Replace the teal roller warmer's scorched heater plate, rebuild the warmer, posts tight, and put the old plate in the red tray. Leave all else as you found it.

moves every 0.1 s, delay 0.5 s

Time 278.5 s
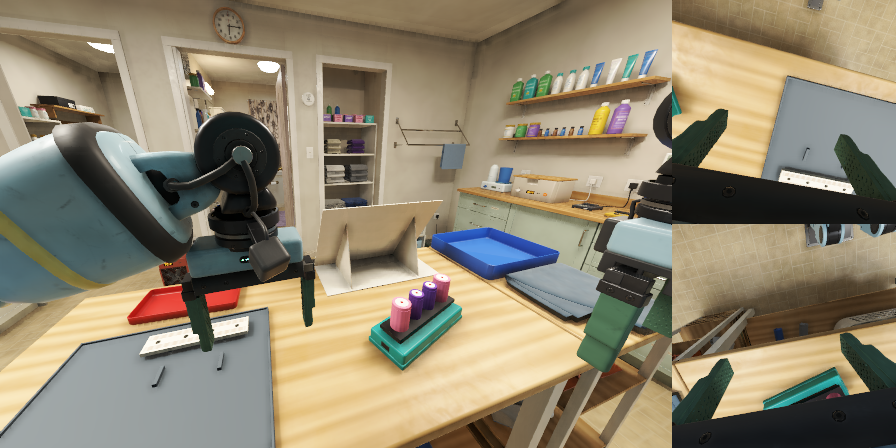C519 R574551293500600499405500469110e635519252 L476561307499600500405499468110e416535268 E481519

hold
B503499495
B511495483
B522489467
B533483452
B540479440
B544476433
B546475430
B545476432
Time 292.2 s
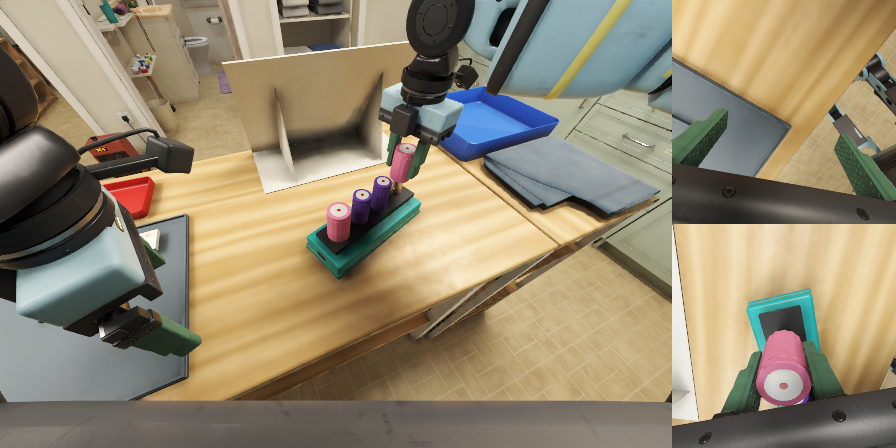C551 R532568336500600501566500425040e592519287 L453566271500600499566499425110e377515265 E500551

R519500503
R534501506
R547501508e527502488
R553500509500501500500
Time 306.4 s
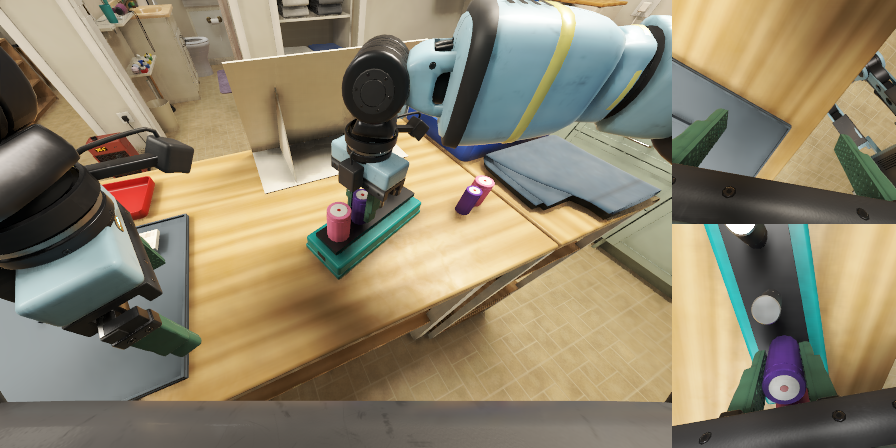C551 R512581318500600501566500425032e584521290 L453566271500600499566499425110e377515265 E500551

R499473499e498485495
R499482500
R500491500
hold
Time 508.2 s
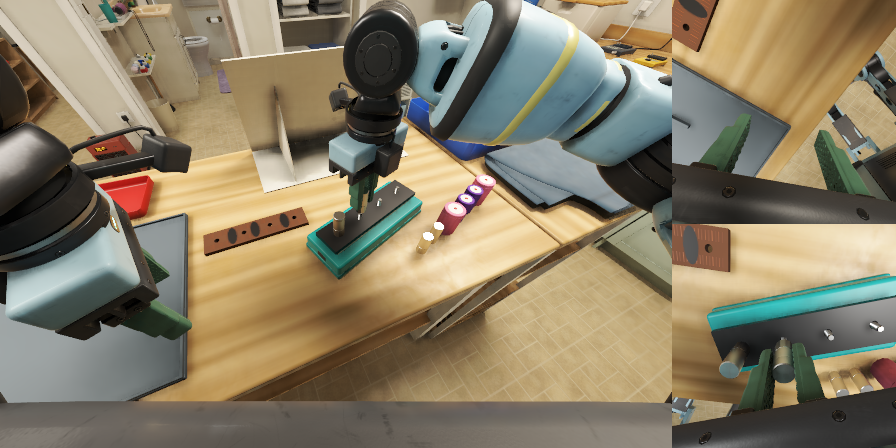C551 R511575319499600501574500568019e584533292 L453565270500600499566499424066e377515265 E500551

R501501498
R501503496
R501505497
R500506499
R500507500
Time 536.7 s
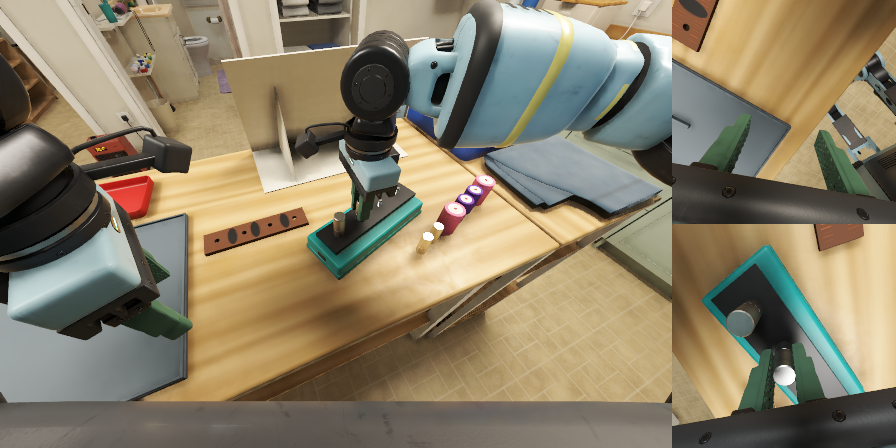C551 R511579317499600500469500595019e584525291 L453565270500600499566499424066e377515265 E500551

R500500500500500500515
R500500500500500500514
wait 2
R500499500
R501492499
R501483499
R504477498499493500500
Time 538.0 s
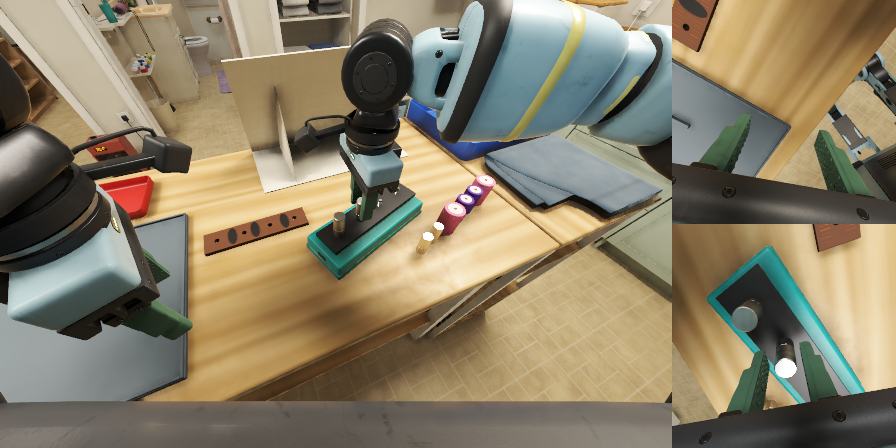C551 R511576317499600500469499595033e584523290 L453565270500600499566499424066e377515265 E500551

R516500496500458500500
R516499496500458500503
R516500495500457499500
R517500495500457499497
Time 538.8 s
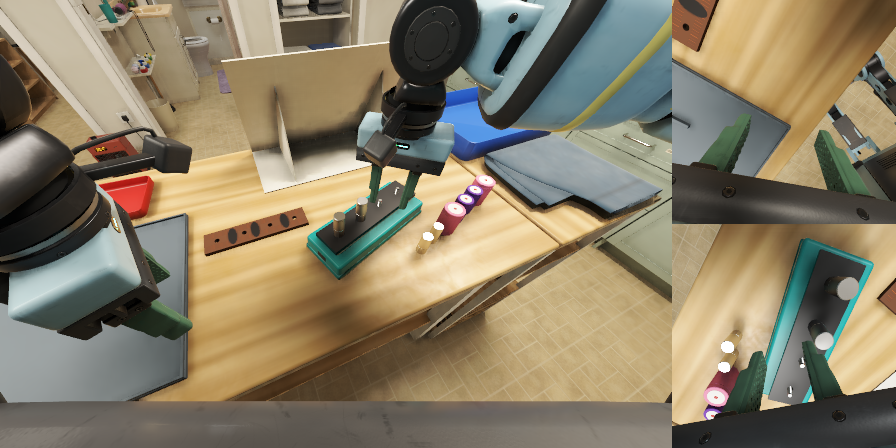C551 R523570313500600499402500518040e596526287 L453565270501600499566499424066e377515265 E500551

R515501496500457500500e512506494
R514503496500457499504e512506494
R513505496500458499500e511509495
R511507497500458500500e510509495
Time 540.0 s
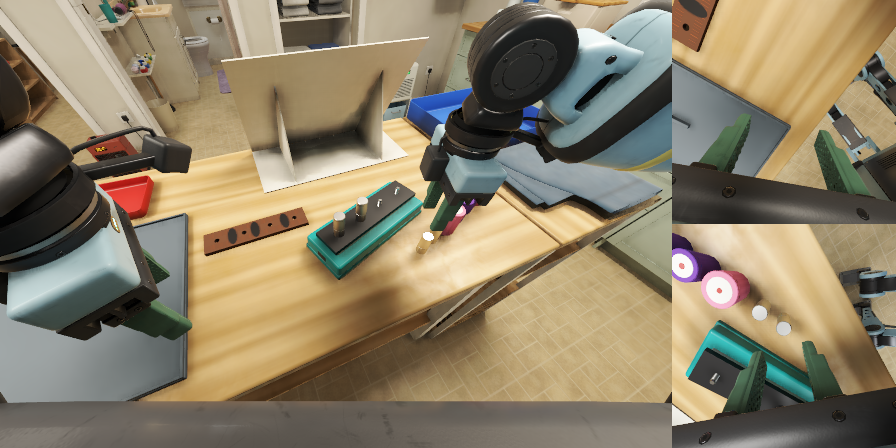C551 R541574308500600500506500400038e611535280 L453565270501600499566499424066e377515265 E500551

hold
R500500500500500500500
hold
R500501500500500500495
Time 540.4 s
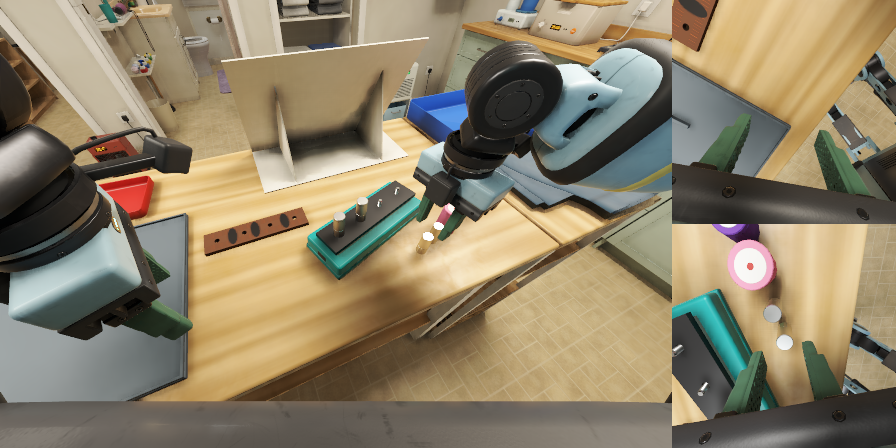C551 R543581308500600500563500422038e613540279 L453565270500600499566499424066e377515265 E500551

R500508500
R500518500
R500523500
R500522500
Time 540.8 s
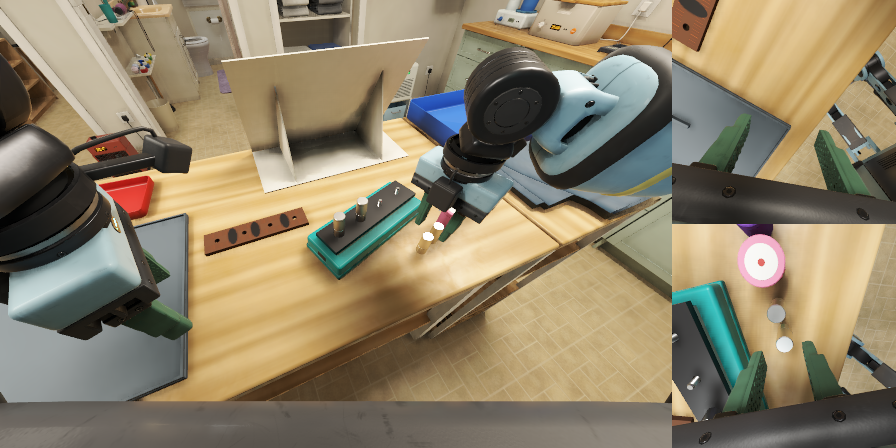C551 R543581309500600501565500424038e613540279 L453565270500600499566499424066e377515266 E500551

R499520500
R499516500500500500482
R499510500e500501500
hold
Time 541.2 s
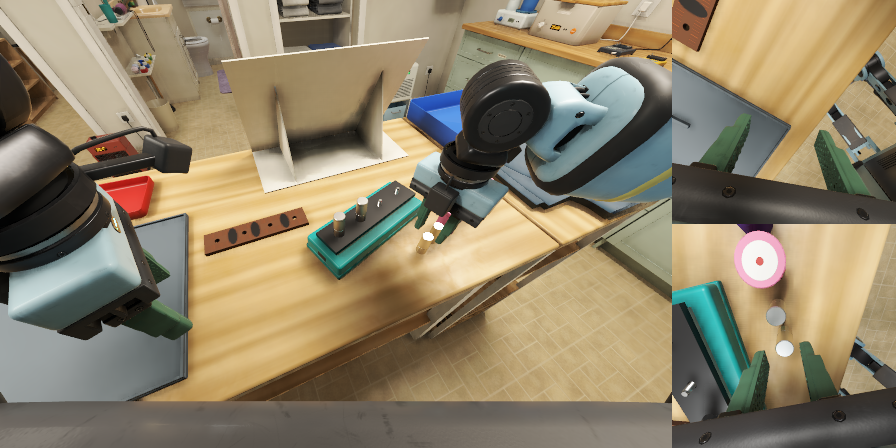C551 R543586309500600501565500424033e613543279 L453565270500600499566499424066e377515265 E500551

hold
R500501500
R500494500499500500494
R499485500
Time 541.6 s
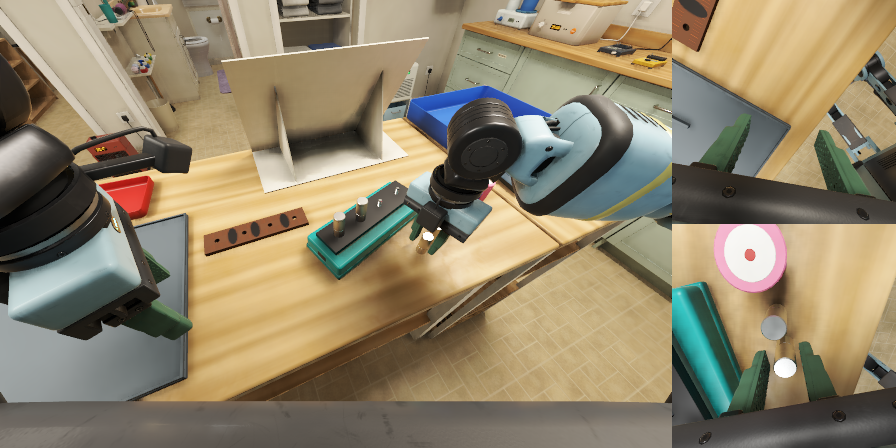C551 R543593309500600501565500424025e613546279 L453565270500600499566499424066e377515265 E500551

R499470501500496500500
R498461501500490500500
R497458503500478500500
R495461506500467500500
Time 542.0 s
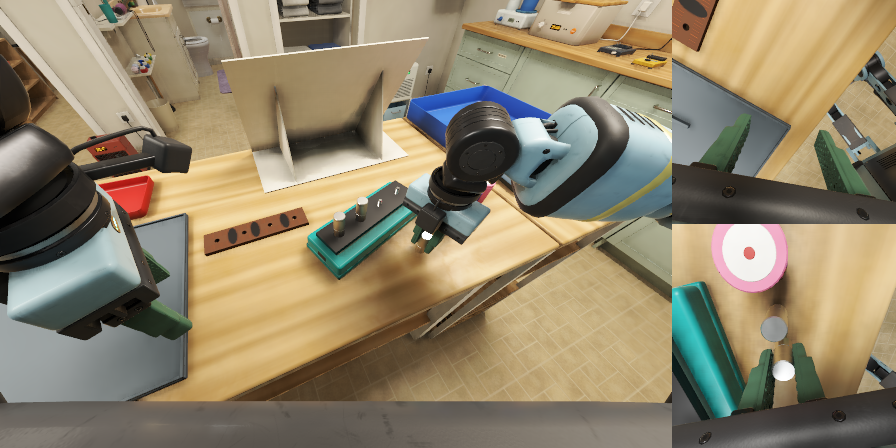C551 R543594309500600501565500424019e613545279 L453565270500600499566499424066e377515265 E500551

R490467509500461500500e487476507
R486474512500459500500e483473507
R480483516501459500500
R476491520501459500500
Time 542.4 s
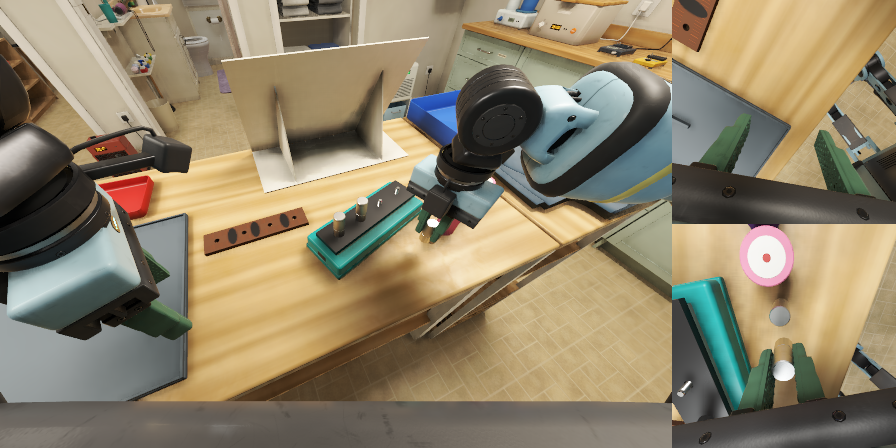C551 R542583309500600500570500429019e612541279 L453565270500600499566499424066e377515265 E500551

R472497523500459500500e468489514
R471498525500459500500e468488512
R476498521501466500500e473496510
R483500515501475500500e481501507
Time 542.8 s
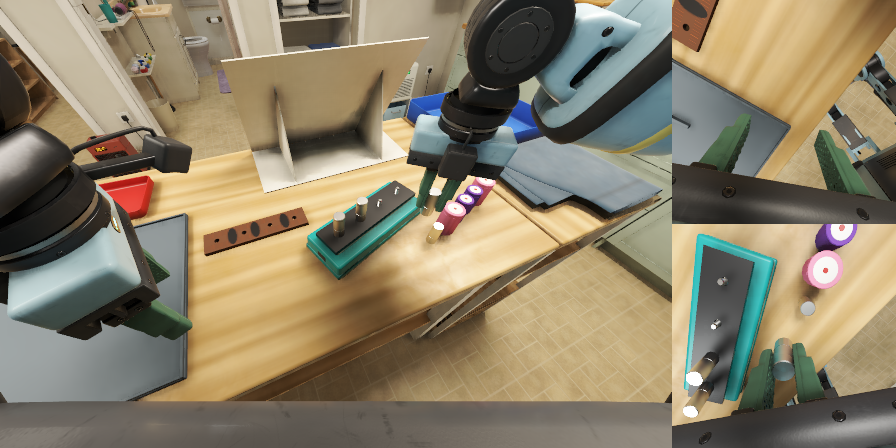C551 R537567314500600500599500483019e604531284 L453565270500600499566499424066e377515266 E500551

R491500508501486501500
hold
hold
R500500500
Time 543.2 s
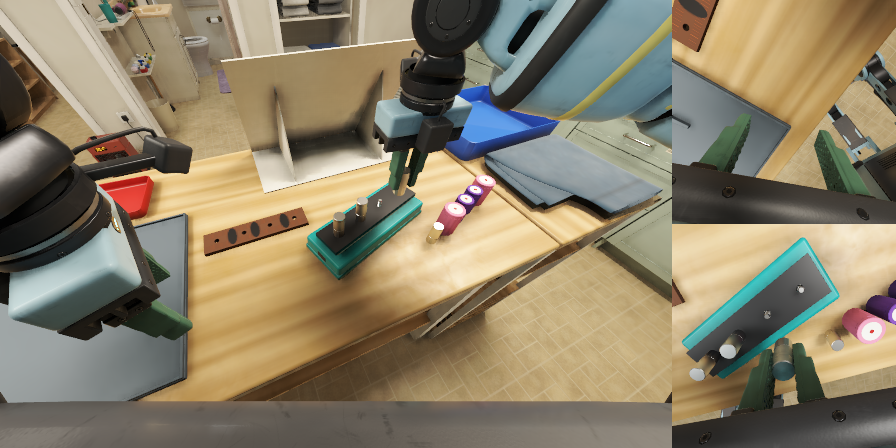C551 R525565323500600500591500541019e591527289 L453565270500600499566499424066e377515265 E500551

hold
R500505500
R500511500
R501516499
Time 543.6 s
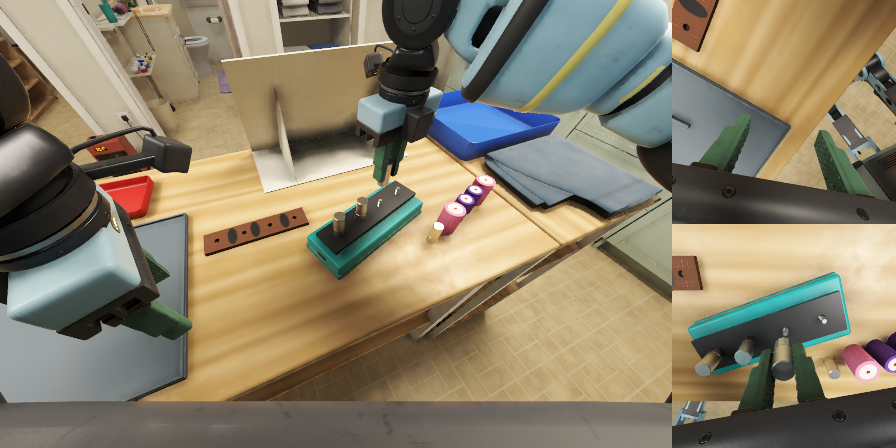C551 R521566326499600501583500556019e588528290 L453565270500600499566499424066e377515265 E500551

R501518499
R501515499
R500510500
R500505500
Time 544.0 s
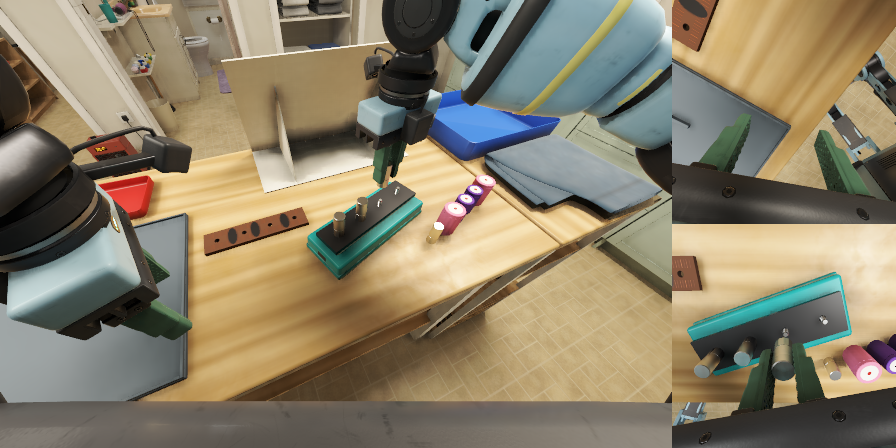C551 R521567326499600501583500556019e589528290 L453565270500600499566499424066e377515265 E500551

hold
hold
hold
R500502500
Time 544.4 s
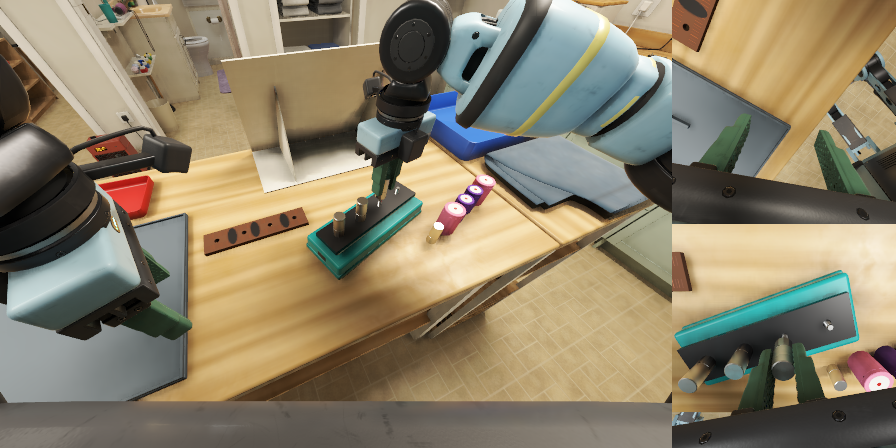C551 R522574326499600501583500556019e590533290 L453565270500600499566499424066e377515265 E500551

R501504500
R501506500
R501505500
R500505500
R500505501
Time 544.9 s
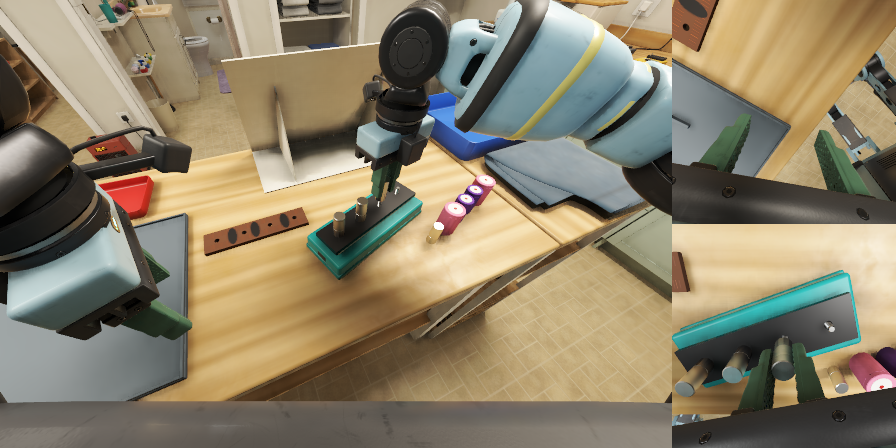C551 R522574326499600501583500556019e590533290 L453565270500600499566499424066e377515265 E500551

R500505500
R500503500
hold
hold
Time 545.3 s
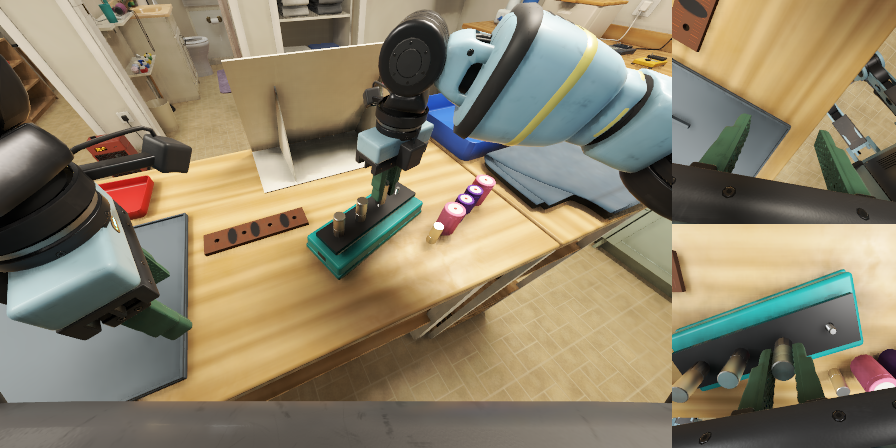C551 R522577326499600501583500556019e590534290 L453565270500600499566499424066e377515265 E500551

R500501500500522500500e501495499
R500502500500544500500
R500502500500553500500
R500502500500553500500e500499500
R500502500500553500500
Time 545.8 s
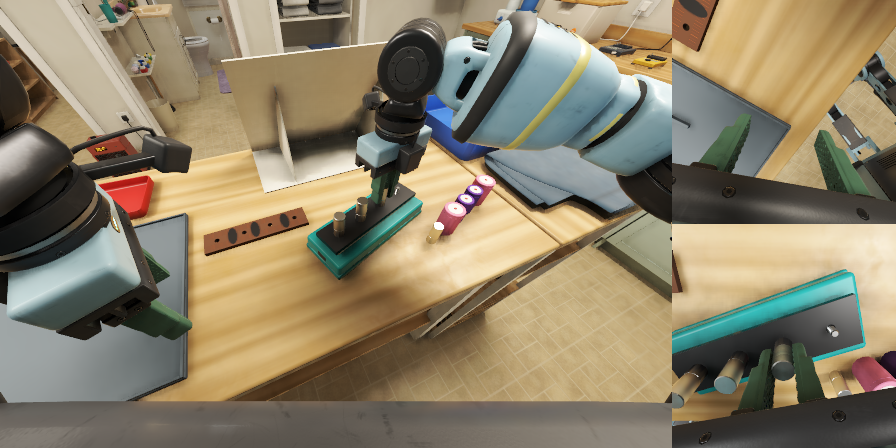C551 R522578326499600501583500556019e590535291 L453565270500600499566499424066e377515266 E500551

R500503500500554500500e501495499
R500502500500554500500
R500502500500553500500
R500502500500553500500e500498501
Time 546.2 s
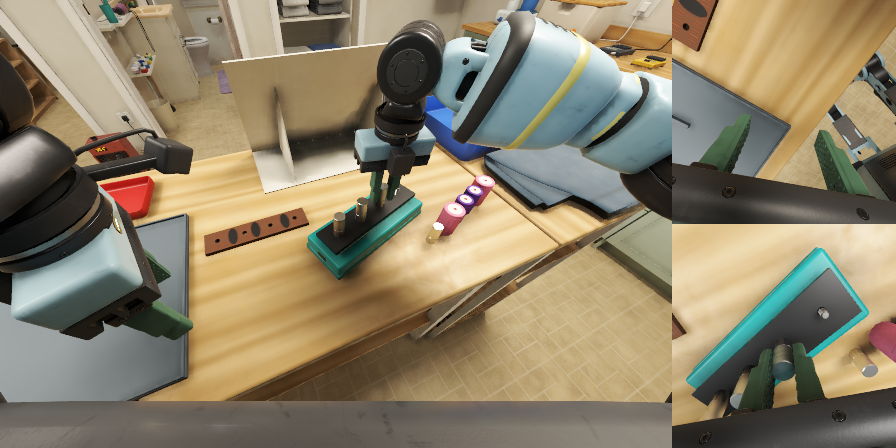C551 R522579326500600501600500508019e590534291 L453566271500600499566499424066e377516266 E500551

R501502500500554500500
R501502500500554500500e502495498
R501502500500554500500
R501502500500553500500
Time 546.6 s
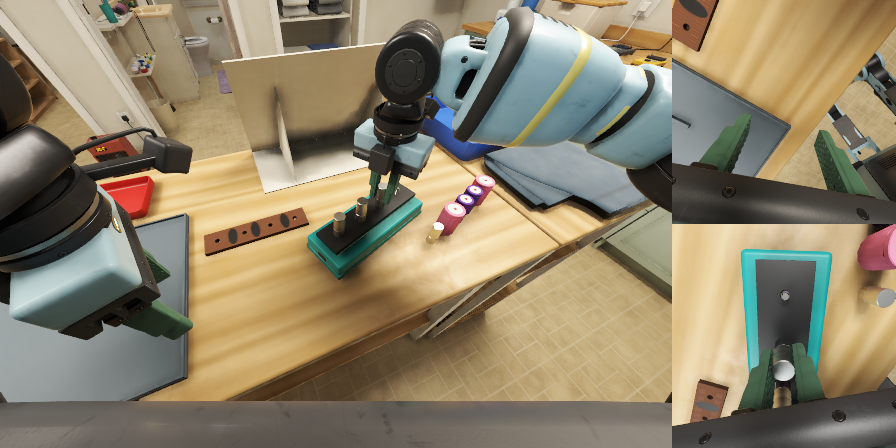C551 R522579326500600501576500435019e590532290 L453566271500600499566499424066e377515266 E500551

R501502500500553500500e500495499
R501502500500554500500
R501503500500554500500
R501503500500553500500e500495499
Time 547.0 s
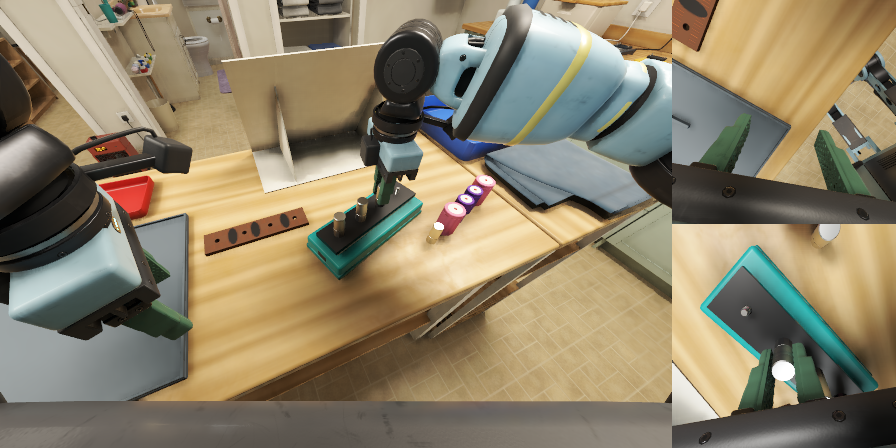C551 R522579326501600500497500400019e590530290 L453565270500600499566499424066e377515265 E500551

R501503499500553500500
R500503499500554500500
R500503499500554500500e500496499
R500503499500554500500
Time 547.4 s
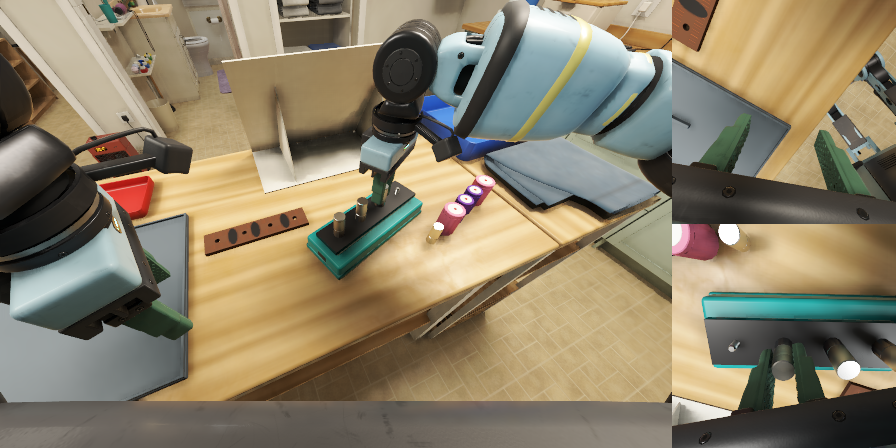C551 R522579326501600500434500425019e590529290 L453566270500600499566499424066e377516266 E500551

R501503499500553500500
R500503499500553500500e501494498
R500503499500554500500
R500503499500554500500
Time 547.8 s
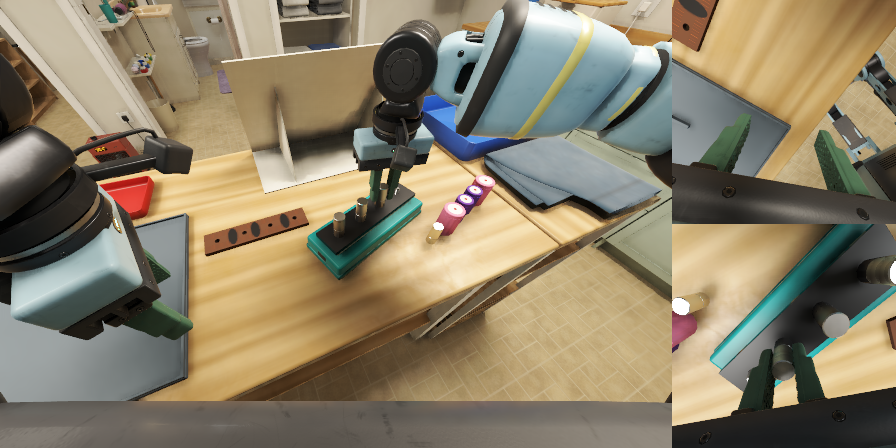C551 R522579326500600499400500494019e589527290 L453566270500600499566499424066e377516266 E500551

R500503499500550500500e500493498
R500503500500531500500
R500503500500511500500
R500503500500502500500
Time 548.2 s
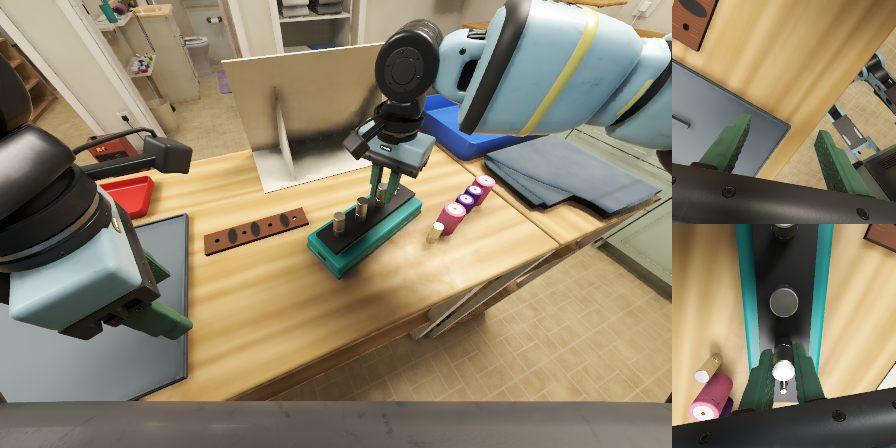C551 R522579326499600499426500567019e590524289 L453565270500600499566499424066e377515266 E500551

hold
hold
R500500500500500500500
hold
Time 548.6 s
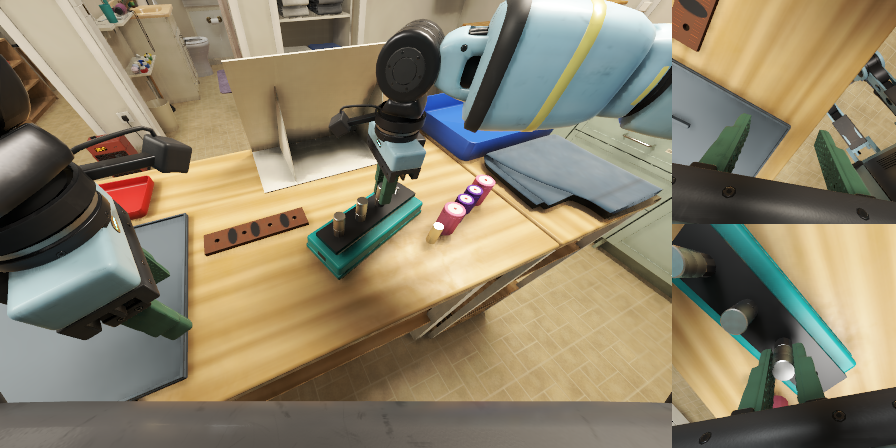C551 R522579326499600500482500598019e590522288 L453565270500600499566499424066e377515266 E500551

hold
hold
R500500500500500500514
R500500500500500500510
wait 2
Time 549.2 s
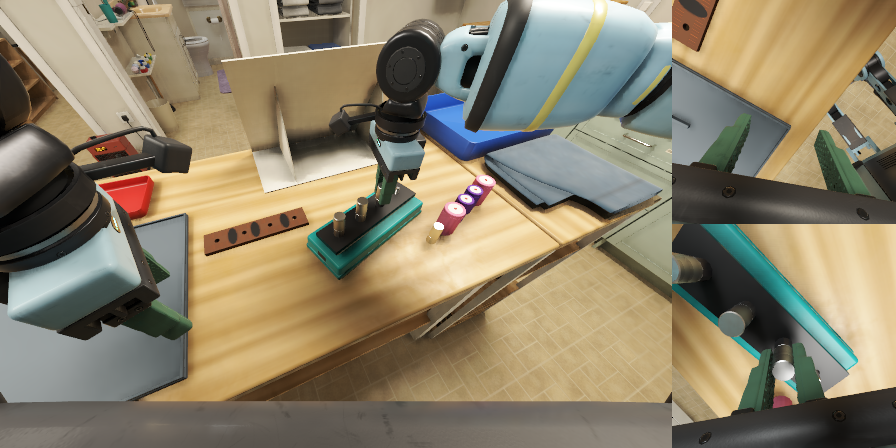C551 R522579326499600500485500599019e590521288 L453565270500600499566499424066e377515265 E500551

R500500500500498500500
R500501500500481500500
R500503500500460500500
R500503500500449499500e500508502
R501501500500447499500
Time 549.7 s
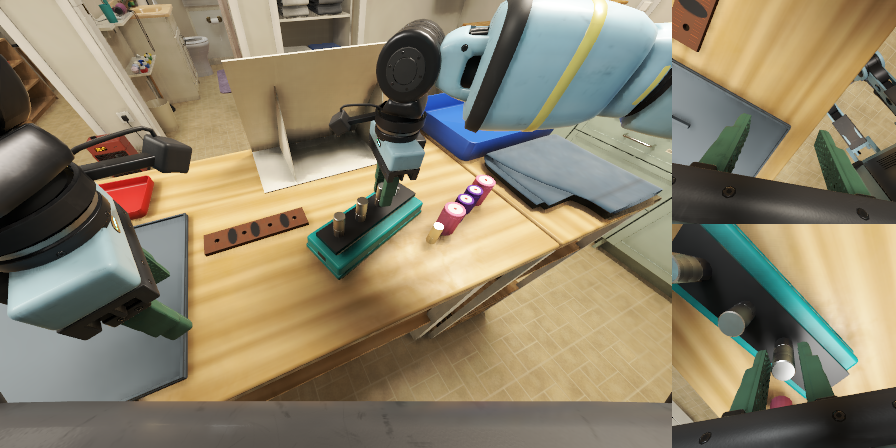C551 R522579326499600500485500599029e590521288 L453565270500600499566499424066e377515265 E500551

R500500500500447500500e500504501
R500500500500447500500
R500500500500447500500
R500500500500446500500e501506501
